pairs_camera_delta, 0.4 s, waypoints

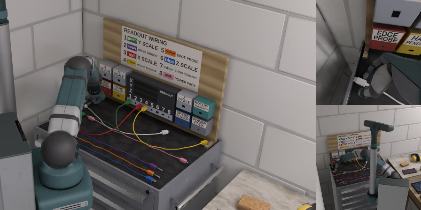R -325 -1 2271, -58 61 55, 71 4 70, 19, tips 10 7 124, 20 43 118, 5 40 64. Base. Camera 1118, 6 -87 -48

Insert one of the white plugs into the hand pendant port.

position x=+0 y=+2 z=+1 rotation rx=+0.0 ry=-0.3 rz=-0.2 grip=-6 thumb thumb_x=+1 thumb_y=+9 thumb_z=+1 index index_x=+0 index_y=+0 index_z=+0 middle middle_x=+0 middle_y=+0 middle_z=+1 | base forward=+0 left=+0 turn_left=+0.0
